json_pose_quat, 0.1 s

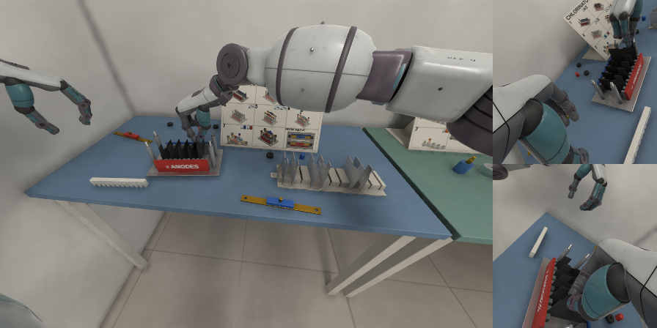R 626 351 139, 3 15 -99, -15 98 14, 0, tips 21 51 152, 25 66 154, 9 56 78. L 470 661 206, 0 0 -100, -97 26 0, 50, tips 22 -23 153, 30 -93 154, 6 -93 154. Camera 256 31 420, 71 28 -65, 37 -93 0
{"right": {"position": [0.626, 0.351, 0.139], "rotation": [0.018, -0.072, 0.995, 0.072], "gripper": 0.000, "thumb": [0.021, 0.051, 0.152], "index": [0.025, 0.066, 0.154], "middle": [0.009, 0.056, 0.078]}, "left": {"position": [0.470, 0.661, 0.206], "rotation": [0.000, -0.608, 0.794, -0.001], "gripper": 0.050, "thumb": [0.022, -0.023, 0.153], "index": [0.030, -0.093, 0.154], "middle": [0.006, -0.093, 0.154]}}

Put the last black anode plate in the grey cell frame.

{"right": {"position": [0.626, 0.351, 0.135], "rotation": [0.022, -0.073, 0.995, 0.060], "thumb": [0.028, 0.080, 0.139], "index": [0.031, 0.036, 0.139]}, "left": {"thumb": [0.022, -0.022, 0.153], "index": [0.030, -0.092, 0.155]}}
